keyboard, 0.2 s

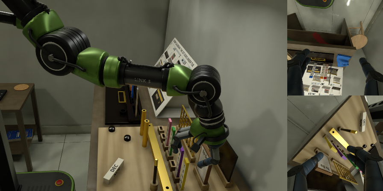R 164 463 518, -21 94 26, -83 -32 46, 59, tips 0 -38 145, 12 38 147, -12 38 146. L -350 464 1172, 47 88 7, -14 0 99, 126, tips 0 72 146, 12 -71 147, -12 -71 147. Base. Camera 1423, 4 48 88, 100 -7 0

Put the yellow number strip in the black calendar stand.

R> f13 L> x1
